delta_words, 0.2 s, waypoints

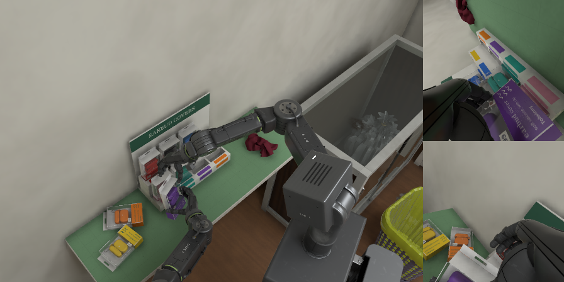R -113 1101 770, -12 96 -25, -92 -2 39, 55, tips 12 6 105, 18 74 106, 4 73 106, -10 74 102, -22 73 92. L -95 1219 745, -84 30 46, -50 -9 -86, 81, tips 12 12 103, 18 -87 105, 3 -83 106, -11 -83 102, -23 -82 89. Base. Camera 2207, 2 76 65, 100 -3 0

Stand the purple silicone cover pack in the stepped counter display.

R right 0 tipaway 0 open 1t500501500i500498500m500499500r500500500l499503499 L right 7 up 1 away 11 tipaway 7 ccw 9 tipleft 5 close 10t498479504i499511503m500510500r500504500l500501500 B500500500
